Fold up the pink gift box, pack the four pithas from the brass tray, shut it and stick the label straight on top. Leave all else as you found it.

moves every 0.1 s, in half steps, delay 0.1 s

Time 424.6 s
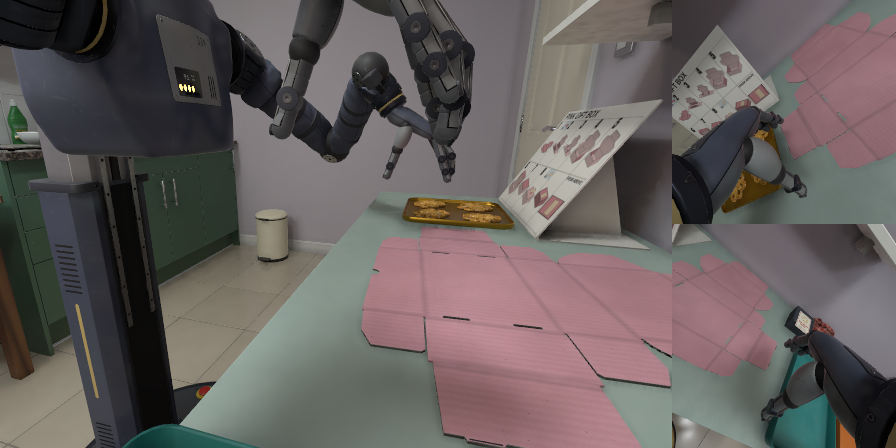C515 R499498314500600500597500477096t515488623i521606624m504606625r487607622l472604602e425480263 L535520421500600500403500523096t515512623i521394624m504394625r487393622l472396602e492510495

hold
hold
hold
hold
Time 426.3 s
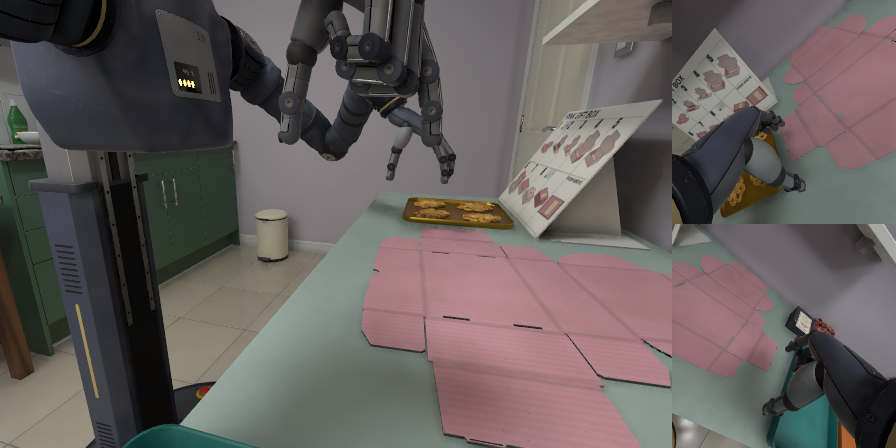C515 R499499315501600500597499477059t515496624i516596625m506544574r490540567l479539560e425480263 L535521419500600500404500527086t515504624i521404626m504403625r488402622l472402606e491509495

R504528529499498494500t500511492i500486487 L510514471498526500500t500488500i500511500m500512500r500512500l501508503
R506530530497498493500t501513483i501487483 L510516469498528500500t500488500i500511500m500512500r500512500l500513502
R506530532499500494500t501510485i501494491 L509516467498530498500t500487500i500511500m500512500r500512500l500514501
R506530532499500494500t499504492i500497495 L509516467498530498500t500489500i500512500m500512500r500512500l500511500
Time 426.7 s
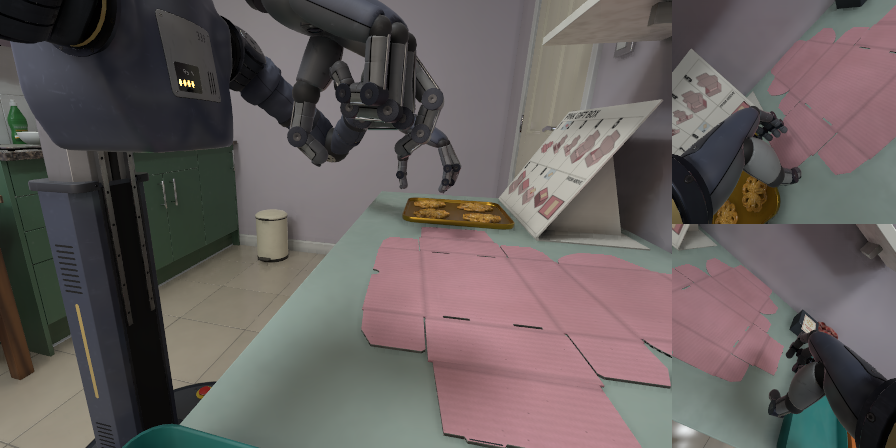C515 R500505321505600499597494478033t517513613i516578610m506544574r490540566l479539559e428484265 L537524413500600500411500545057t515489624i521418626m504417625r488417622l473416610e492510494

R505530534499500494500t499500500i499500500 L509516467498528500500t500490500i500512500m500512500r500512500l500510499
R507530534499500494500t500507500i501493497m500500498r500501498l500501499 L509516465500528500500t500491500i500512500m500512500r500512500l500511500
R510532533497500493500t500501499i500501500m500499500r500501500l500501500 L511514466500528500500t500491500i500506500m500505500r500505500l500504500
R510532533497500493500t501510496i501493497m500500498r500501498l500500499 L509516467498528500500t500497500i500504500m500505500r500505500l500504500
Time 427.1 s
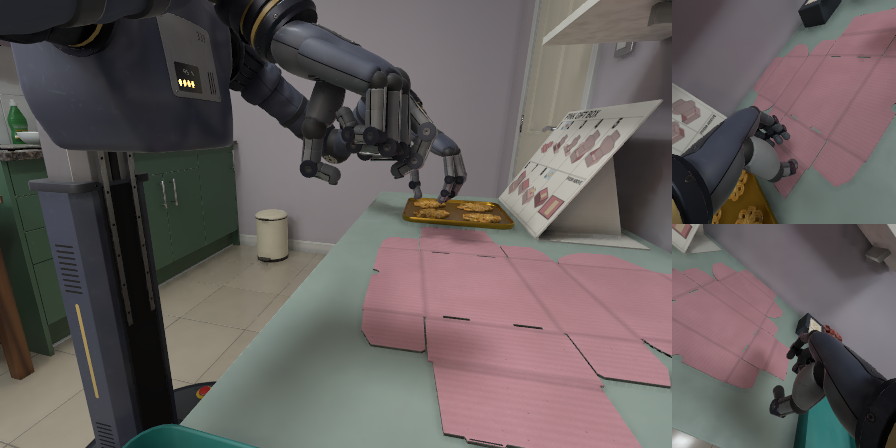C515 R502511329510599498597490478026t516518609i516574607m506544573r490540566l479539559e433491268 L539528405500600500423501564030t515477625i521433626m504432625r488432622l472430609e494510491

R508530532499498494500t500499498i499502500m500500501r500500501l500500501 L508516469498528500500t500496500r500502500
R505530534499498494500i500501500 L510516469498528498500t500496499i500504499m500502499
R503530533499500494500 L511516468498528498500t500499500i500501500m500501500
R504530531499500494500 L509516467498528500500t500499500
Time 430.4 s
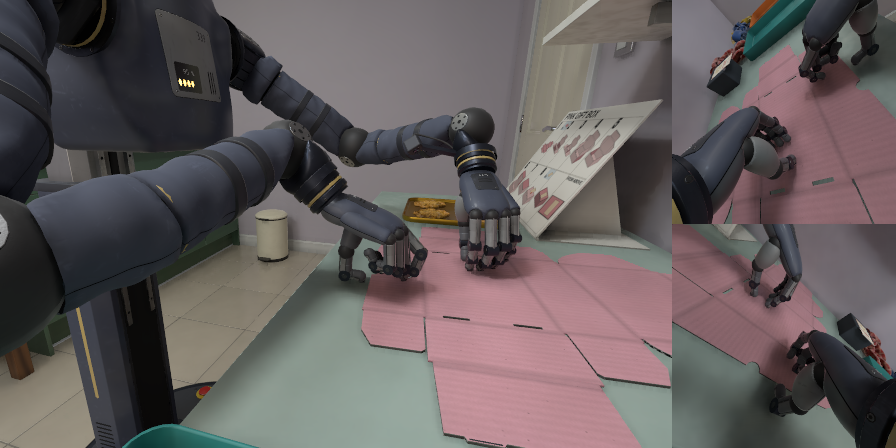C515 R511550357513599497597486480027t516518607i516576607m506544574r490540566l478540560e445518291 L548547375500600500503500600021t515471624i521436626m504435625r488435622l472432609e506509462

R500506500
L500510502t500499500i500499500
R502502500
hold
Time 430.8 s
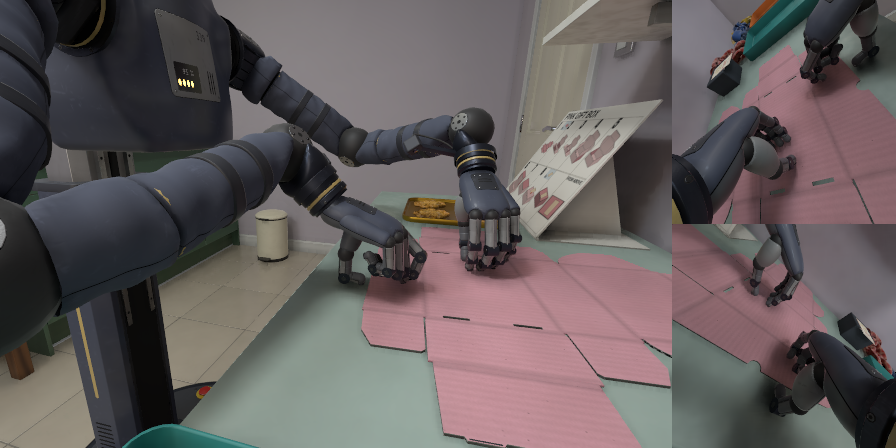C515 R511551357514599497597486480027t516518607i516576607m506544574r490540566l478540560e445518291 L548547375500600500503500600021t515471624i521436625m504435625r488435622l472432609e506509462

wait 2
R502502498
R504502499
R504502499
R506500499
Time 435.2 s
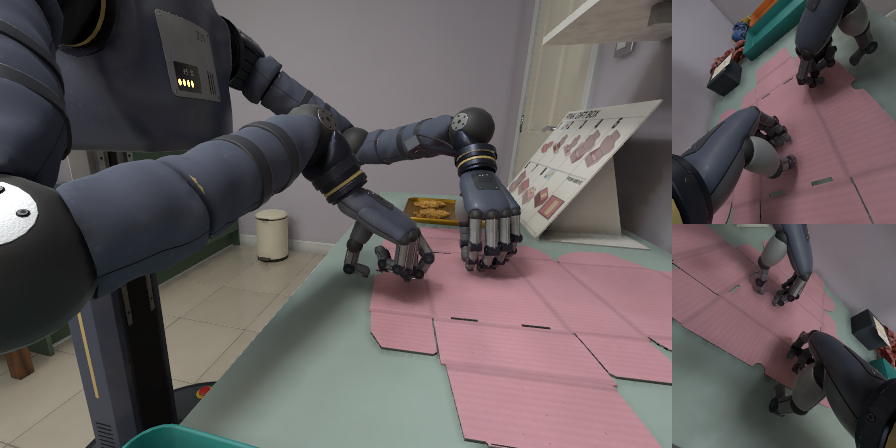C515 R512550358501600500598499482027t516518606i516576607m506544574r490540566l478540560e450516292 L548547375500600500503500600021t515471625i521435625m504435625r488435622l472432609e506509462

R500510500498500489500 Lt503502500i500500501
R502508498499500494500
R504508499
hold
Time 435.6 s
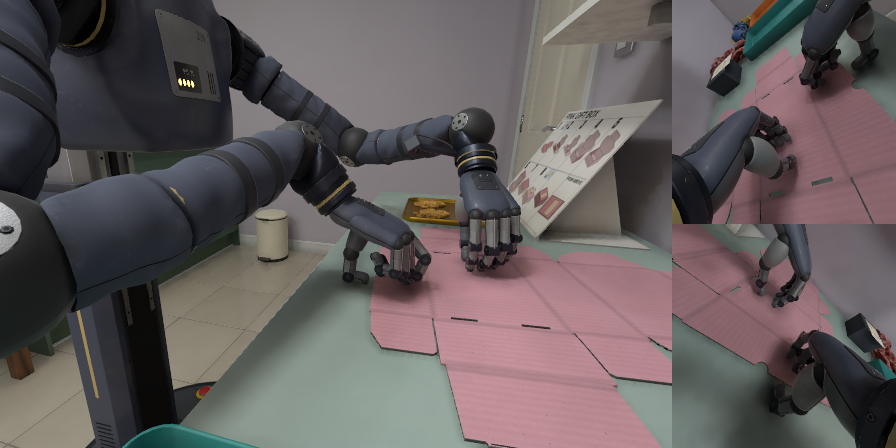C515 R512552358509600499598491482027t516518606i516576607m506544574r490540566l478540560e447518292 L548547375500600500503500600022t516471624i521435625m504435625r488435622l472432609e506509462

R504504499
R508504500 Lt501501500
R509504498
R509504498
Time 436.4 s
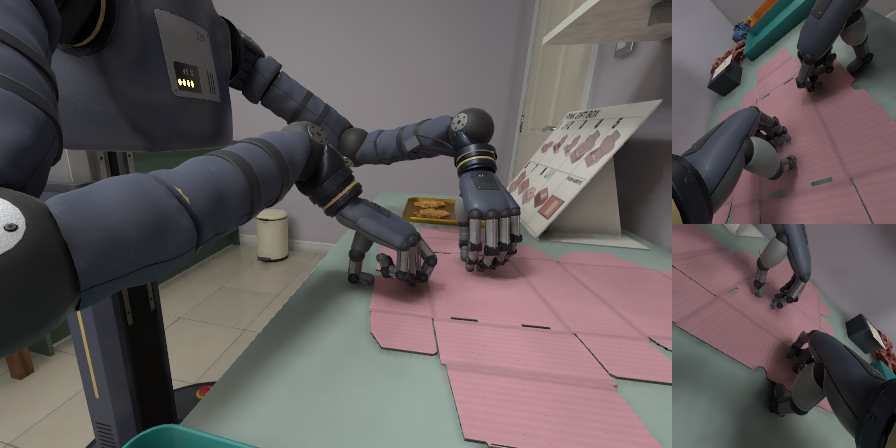C515 R514552358509600499598491482027t516517606i516576607m506544574r490540566l478540560e447518292 L548547375500600499503501600022t516472624i521435626m504435625r488435622l472432609e505510462

R506504499
hold
Li500501499
hold
Rt500501500
Li500499501
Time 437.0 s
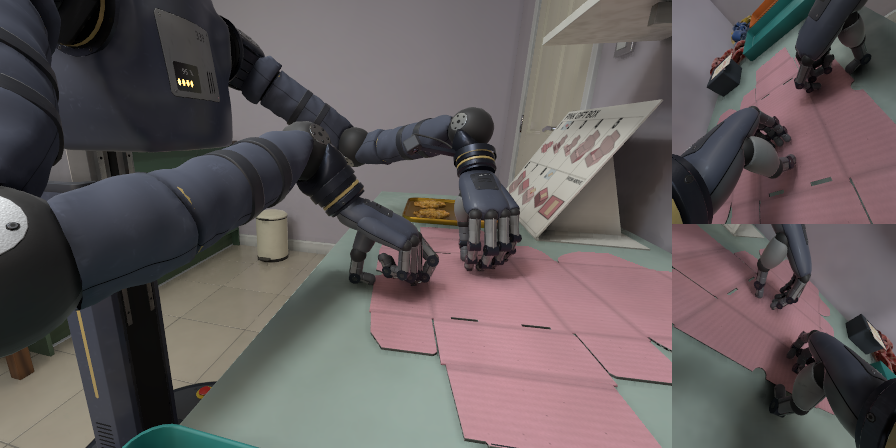C515 R515552358509600499598491482028t516517607i516576607m506544574r490540566l478540560e447518292 L547547375500600500503500600021t515471625i521436625m504435625r488435622l472432609e506509462

R505504497 Lt501501500i500499501
R507504497
hold
R507502497
R507500497500500502500
R507498497501500506500
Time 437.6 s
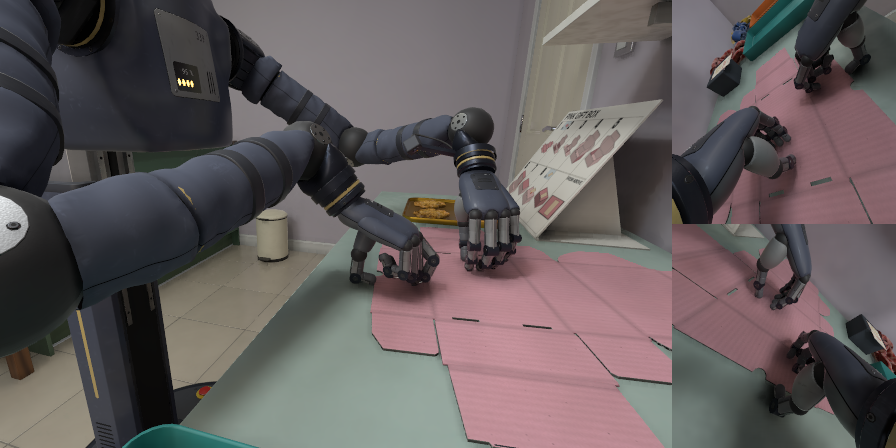C515 R515552358508600499598492482028t516517607i516576607m506544574r490540566l478540560e448518292 L548547375500600500503500600021t515471624i521436626m504435625r488435622l472432609e506509462

R506496499500500508500
R506494499502500511500e516490501
R506494499501500513500t500502499
R506494499501500513500
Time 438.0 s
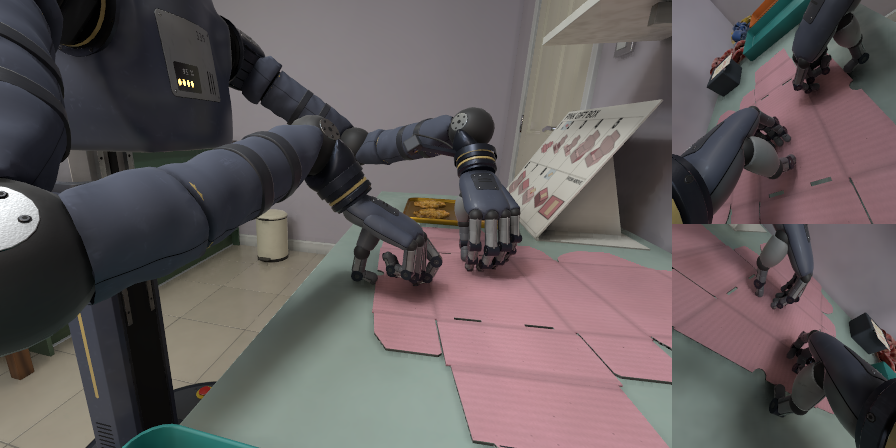C515 R515551358503600500598497482028t516517607i516576607m506544574r490540566l478540560e450516293 L548547375500600500503500600021t515471624i521436626m504435625r488435622l472432609e506509462

R506494499503500515500
R506492499503500517500
R504494499503500517500t500500499 Lt500501500
R504494499503500515500t500499500
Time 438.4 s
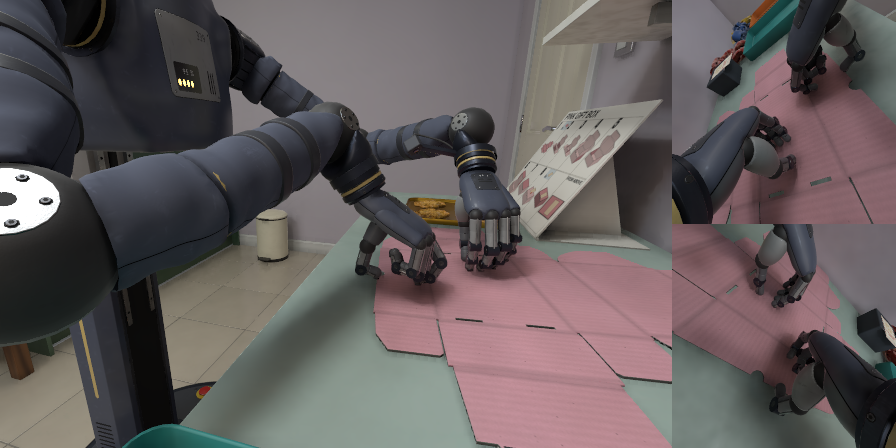C515 R516550358492600501598508482026t516519606i516576607m506544574r490540566l478540560e453515294 L548547375500600500503500600021t515471624i521436625m504435625r488435622l472432609e506509462

R504496499
R502498500 Li500499500
R500500500500500502500
hold
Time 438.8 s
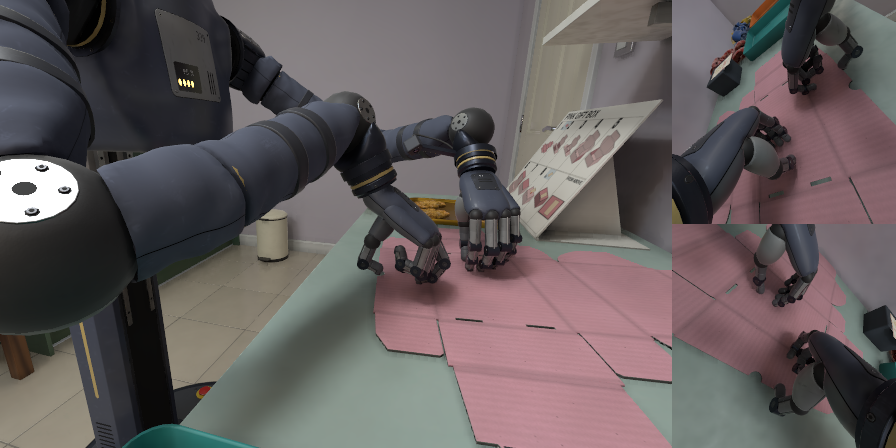C515 R516549358485599503597515483027t516518606i516576607m506544574r490540566l478540560e455514294 L548547375500600500503500600021t515471624i521436625m504435625r488435622l472432609e506510462

R502500500
Lm500501500
hold
R498500498500500498500 L500504502500502500500t500511500i499489500m500491500r500491500l500491500
R493500493499500494500 L498496500500504500500t501522500i499478499m500485500r500485500l500486500
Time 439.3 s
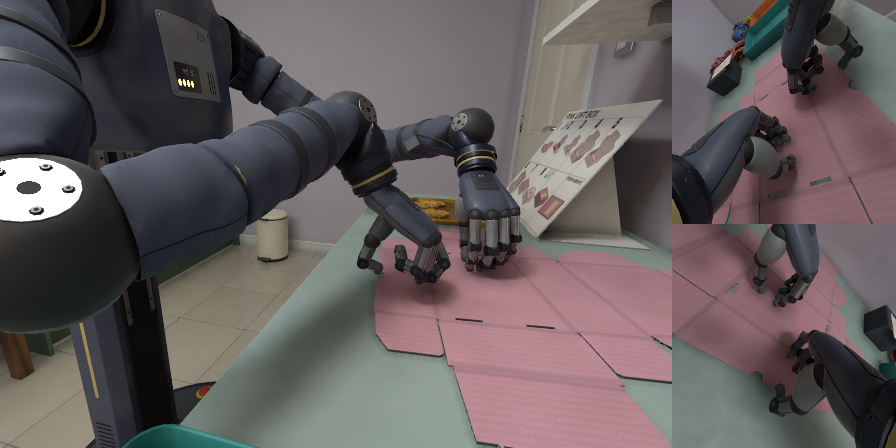C515 R516549358485599503597516483027t516518606i516576607m506544574r490540566l478540560e455514295 L548547375500600500503500600021t515471624i521435625m504435625r488434622l472432609e506509462

R488502487498498489500 L498490498t501529499i499472498m500484500l500482500
R485502483499498485500 L499488496500502500500t500517499i500484499m500487500r500487500
R484502478497498483500 L501492496t499503500i501498501
R482504480497498483500 L500496498t499496501l500498500
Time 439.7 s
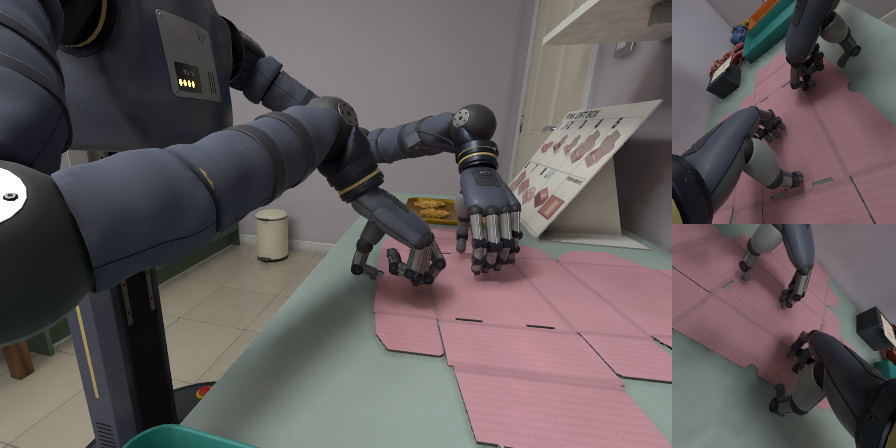C515 R514549354493600501598507483027t516518606i516576607m506544574r490540566l478540560e451514291 L547545375500600500505500600069t516497624i520409624m504417625r488417622l472413609e506509462

R486506487497498483500 L500502500i501505501
R495510495497498485500 L502506500t500497500
R500510498499500487500 L502510500i500501500
R500508500500500492500 L500510500t500499500
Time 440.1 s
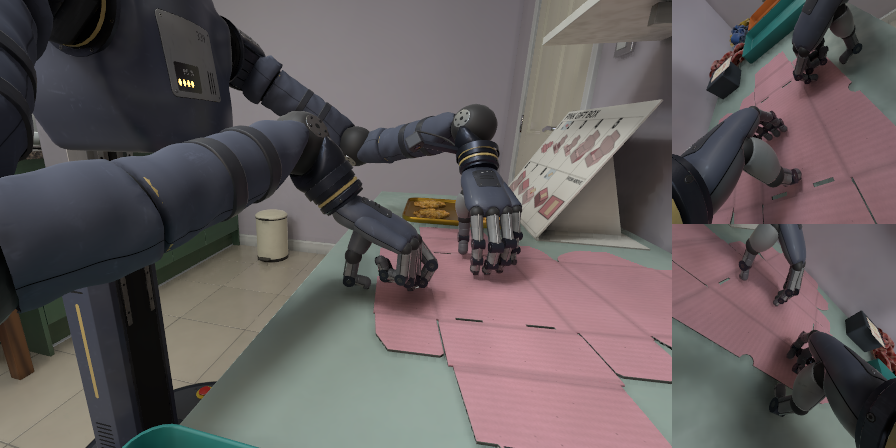C515 R512551352505600499599495485027t516518606i516576607m506544574r490540566l478540560e444515287 L548546374500600500505500600063t515492625i521414625m504415625r488414622l472412609e506509461

R500504500499500496500 L498508500
R502504500 L500506500
L500506500
R504504499e505496497
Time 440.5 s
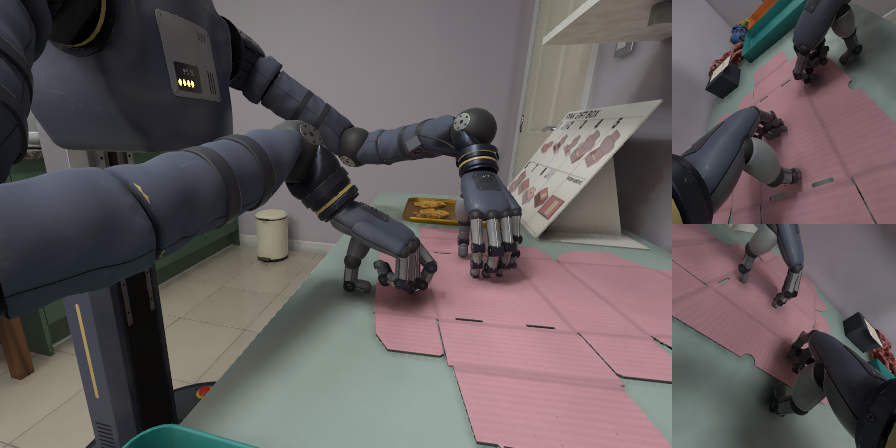C515 R512552352508600499598492485027t516518606i516576607m506544574r490540566l478540560e442515287 L548547374500600500505500600062t515492625i521414626m504415625r488414622l472412609e506509461

R506502499 L500508502
R509502498 Lm500499500
R509502498
R508502500
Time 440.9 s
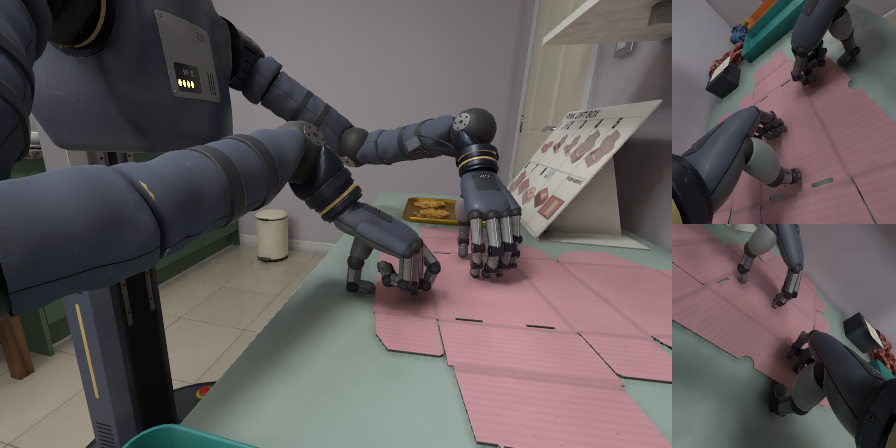C515 R514552352508600499598492485027t516518606i516576607m506544574r490540566l478540560e443515287 L548547374500600500505500600062t515492625i521414626m504415625r488414622l472412609e506509461

R506502499
R506502499
R506502499501500496500
R504500499499500494500 Lm500499501
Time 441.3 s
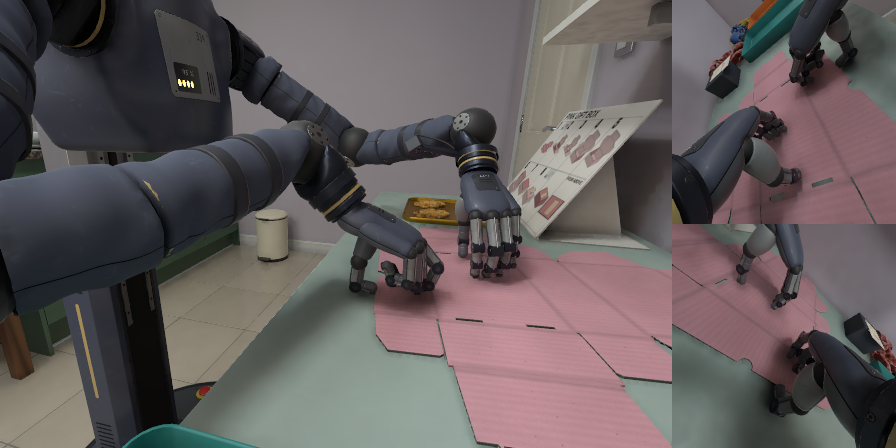C515 R515552352508600499598491485028t516517606i516576607m506544574r490540566l478540560e444515287 L548547374500600500505500600063t515492625i521414626m504415625r488414622l472412609e506509461

R502498498498500489500
R502494498498500481500
R500490500497500475500 Lt501500499
R500486500496500471500
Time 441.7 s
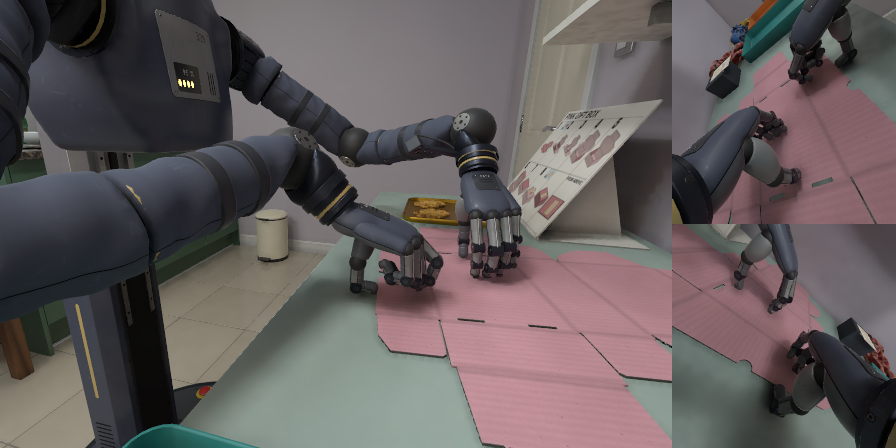C515 R515551351519598497597481485028t516517607i516576607m506544574r490540566l478540560e442515286 L548547374500600499505500600063t515492625i521414626m504415625r488414622l472412609e506509461

R500484500495500466500t500501500 Lm500498500
R498484500495500464500e474508497
R498484502495500466500 Lt500500501
R498484500495500466500
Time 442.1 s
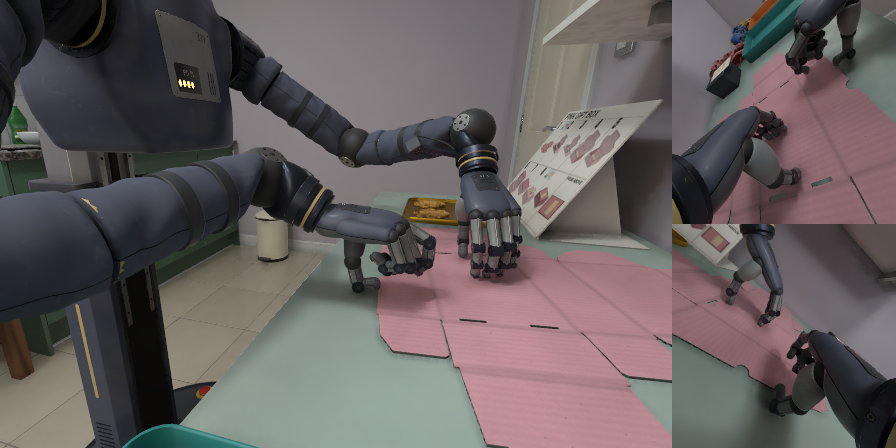C515 R516547351543590493589457486027t516518607i516576607m506544574r490540566l478540560e436517286 L548547374500600499505501600063t515492624i521414625m504414625r488414622l472412609e506510461

R500482500496500471500
R502482500497500477500
R508482500499500485500
R511480498499500494500 Lt499501500m501499501
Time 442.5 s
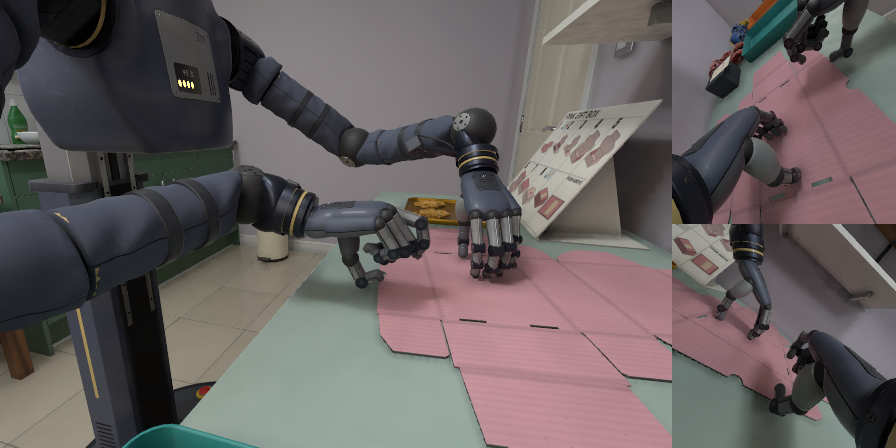C515 R516542351560580491579440488027t516518607i516576607m506544574r490540566l478540560e432519286 L548547374500600500505500600063t515491625i521414626m504414625r488414622l472412609e506510461

R515480497500500500500
R517482497501500506500e521488498 Li500501500m501500501
R516484499500500508500
R515488499502500509500 Lt499501500
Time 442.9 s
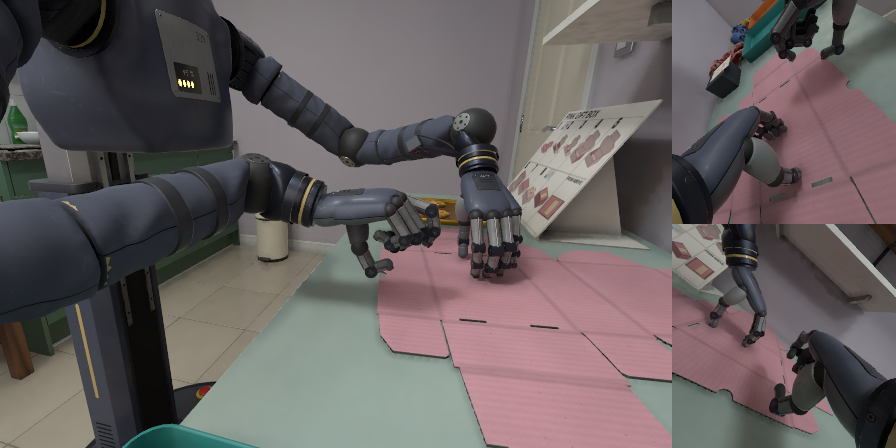C515 R519538351559580491580441488027t516518607i516576607m506544574r490540566l478540560e434518285 L548547374500600499505501600062t515492625i521415626m504414625r488414622l472412609e506510461

R513492499502500509500
R513494497501500506500
R509498498499500504500 Lt499501500
R502500498500500502500 L498508502m500499500
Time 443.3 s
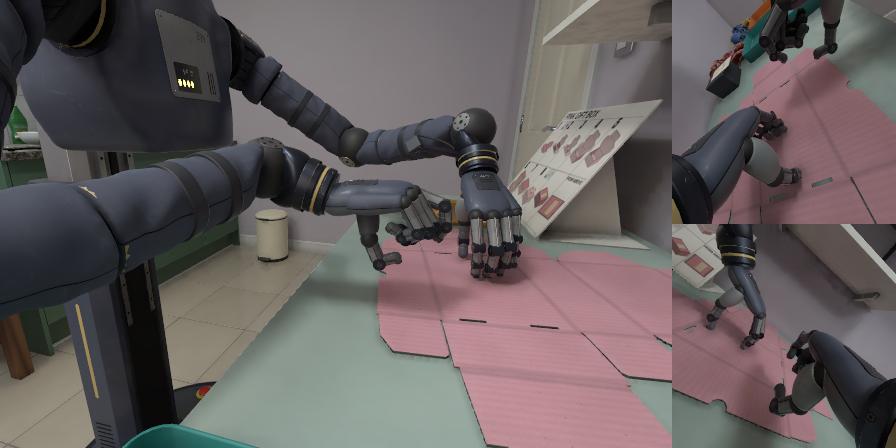C515 R522536350554584492583445487027t516518607i516576607m506544574r490540566l478540560e437517285 L548547374501600499505501600062t515492625i521415626m504414626r488414622l472412609e506509461

R500500500
hold
hold
R498504502502502502500 Lt499511499i500490500m500490500r500491500l501493498
R493506505501502504500 Lt500520498i500481499m500480499r500484500l500488495
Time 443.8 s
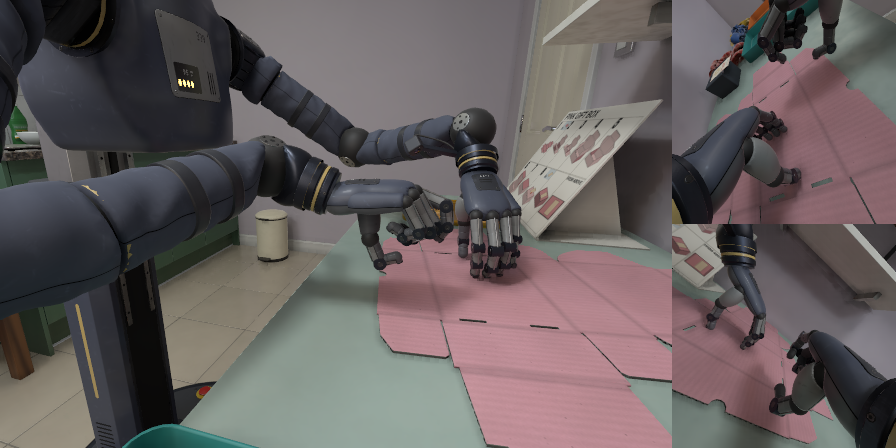C515 R522536350554584492583446487027t516518607i516576607m506544574r490540566l478540560e438516285 L548547374500600500505500600063t515492625i521415626m504414625r488414622l472412609e506509461

R484508507500502508500 L500510502t500522497i500481498m500478499
R478510506502504511500 L500510500t501509500m500481499l500493497
R478512506502504511500 L500510500t501499501i500499500m500488499l500498499
R478512508502504511500 L498510500i500503502l500499500
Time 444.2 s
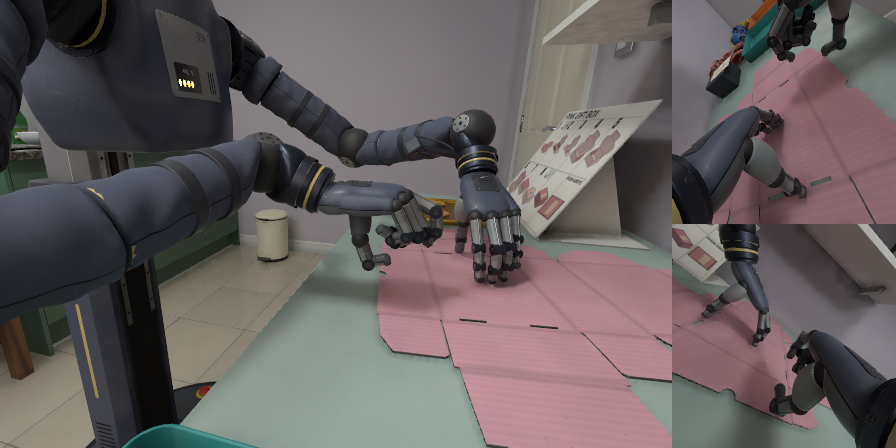C515 R518538352548587492586451484027t516518607i516576607m506544574r490540566l478540560e437518287 L548547375500600499505501600096t515512623i521395624m504393624r487398622l472399604e506510462

R478512508502504511500e505504507 L496510499t500496501m500497500
R480512510502504511500 L494510501504504501500t500492503i500506502m500503502
R480512510502504511500 L489508502504506501500t501483504i500510502m500509502
R480514510501504513500 L487510503502508502500t501474504i500514502m501513502
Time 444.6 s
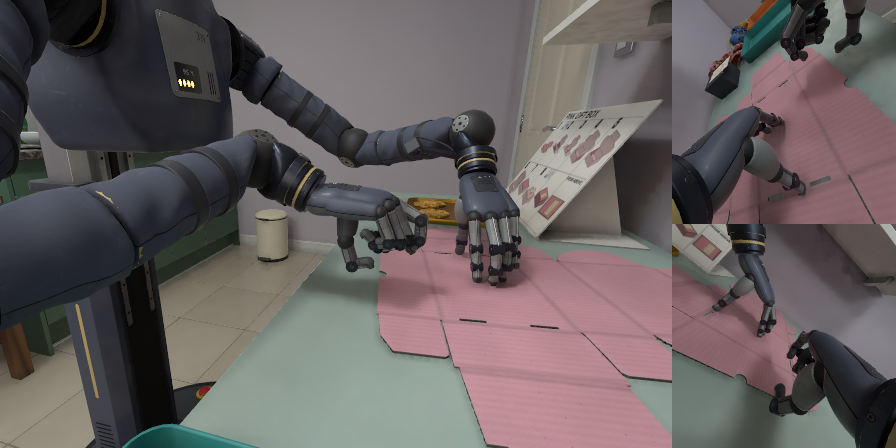C515 R513541354541591492589458481027t516518607i516576607m506544574r490540566l478540560e438519289 L547547375501600499506501600096t514508624i521399626m503391624r487398622l472400605e506510462

R478512508501502513500 L485510505502508502500t501470503i500515502m501513502
R478512506502504511500 L485512505504508501500t502476502i500510501
R480512506504504511500 L485514503502508500500t503487501i500503501m500503500
R482512507504504511500 L487516503502506502500t503499500i500497500m500499500
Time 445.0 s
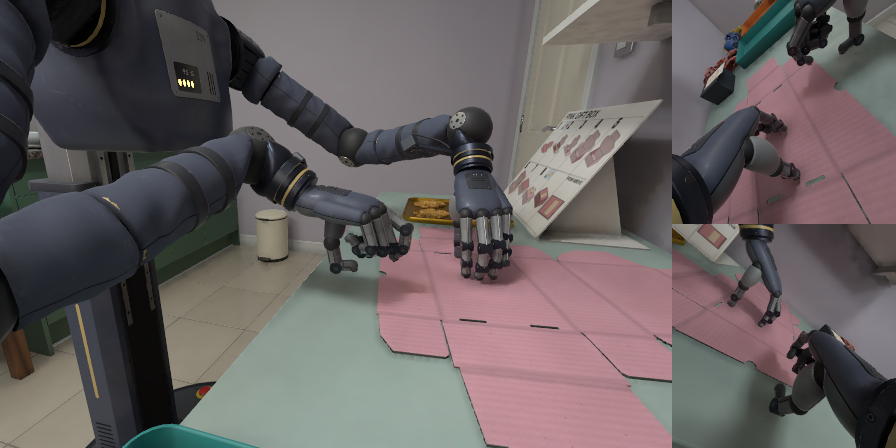C515 R507544356533594492591466478027t516518607i516576607m506544574r490540566l478540560e438522291 L545547375501600500512500599067t512489628i520411628m504404626r487398622l472400605e506510462

R484512507502504511500 L485518503502506502500t503505499i501494499m500497499
R482510507500502508500 L485518503500506502500t504509499i501493498
R487508503501502506500 L487516505500504502500t505510499i501493498m500497499
R491506502501502504500 L490514508501502504500t507510499i501495499
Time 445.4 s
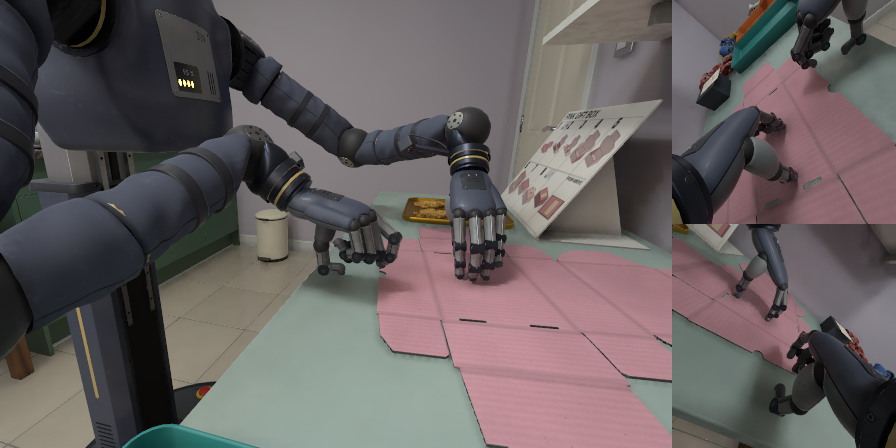C515 R503546357527596493593472476027t516518607i516576607m506544574r490540566l478540560e437524293 L543547375501600500516500599075t508493626i520406627m504401625r487398622l472400605e505510463

Lt506509499
R500500502 L497512505500500502500t504506499i500498500
L497512504t502505500i500498500
Lt502505500
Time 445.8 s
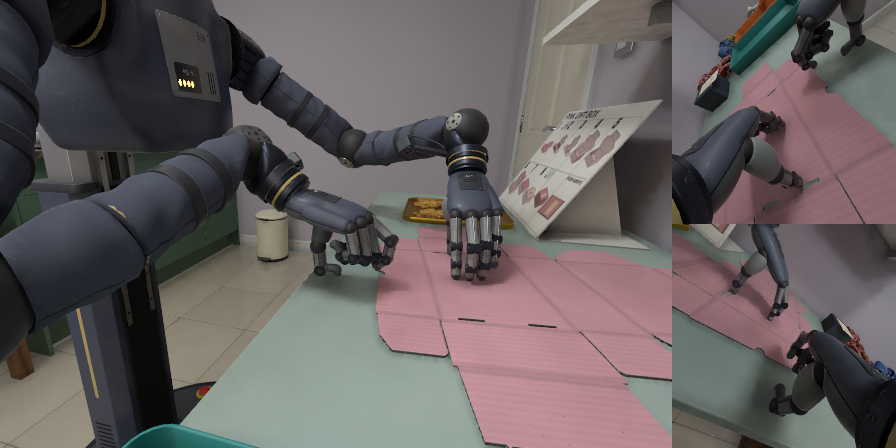C515 R502547357525597493593474475027t516518607i516576607m506544574r490540566l478540560e437524293 L542547376501600500517500599086t513502625i521401626m503400624r487398622l472400605e505510463

R502500498 L499510504m501500501
R510500492500500502500 L500500508t501503499
R518500483501500504500 L503490515
R526498475501498506500e507478477 L506476522502498500500
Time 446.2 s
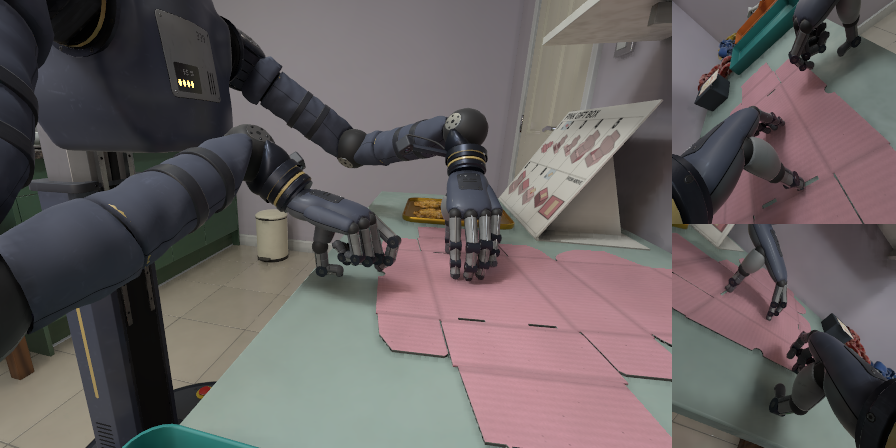C515 R504547356524597493593475475027t516518607i516576607m506544574r490540566l478540560e437524293 L542547377500600500517500599091t514505625i521400626m504399625r487398622l472400605e505510464

R529498467501498506500 L509468526500492500500t501502500i500499500
R534496464503500507500 L512478529502482500500m500499500
R536498463502500509500 L514490529502474502500t500501500
R536498465502498509500 L515496528502468502500
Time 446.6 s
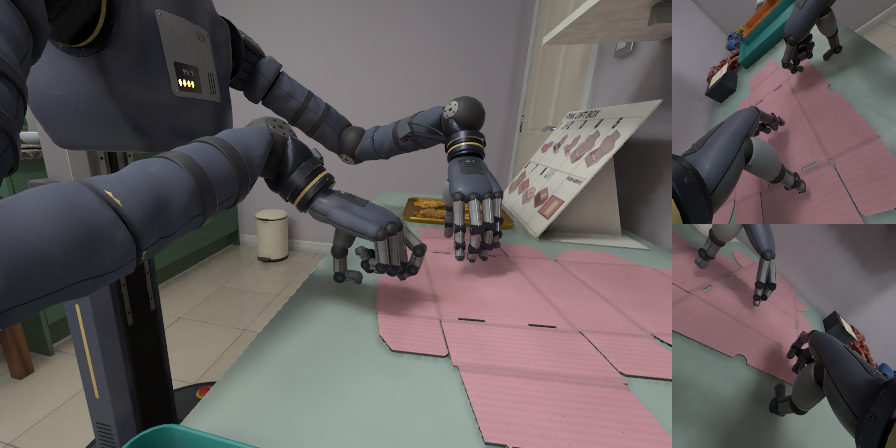C515 R510546349519598495595480475027t516518607i516576607m506544574r490540566l478540560e438519288 L544542382500600501507499600094t515507624i521399626m504399625r487398622l472400605e505509468

R536500465503498507500 L515498526502468502500
R536498463501498506500 L515498526502468500500
R534498462501498506500e510474482 L513500525502468500500
R534498462503498507500 L515500528502468500500e492496527
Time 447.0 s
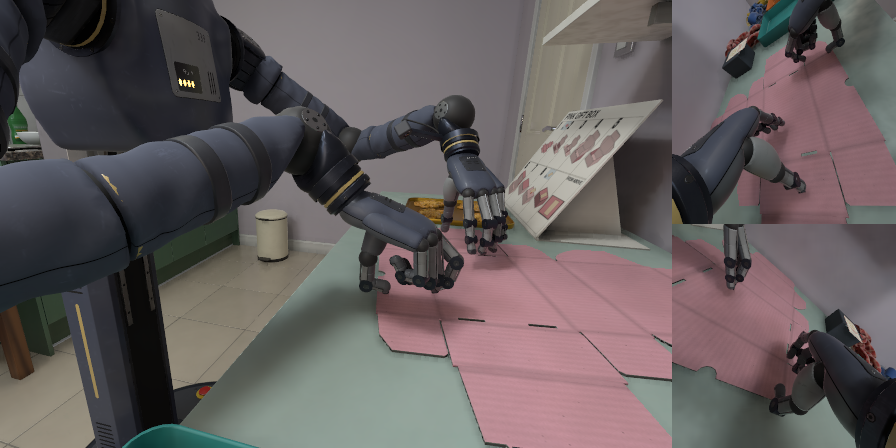C515 R518546341513599496596486476027t516518607i516576607m506544574r490540566l478540560e439515285 L548541388498600502483498598094t515507624i521399626m504399625r487398622l472400605e503509474

R534498462503500507500 L515498528502468500500
R534498462501500506500 L514498529502468500500
R534498464500498508500 L514500529502468500500
R536496463502498509500 L514500529502468500500
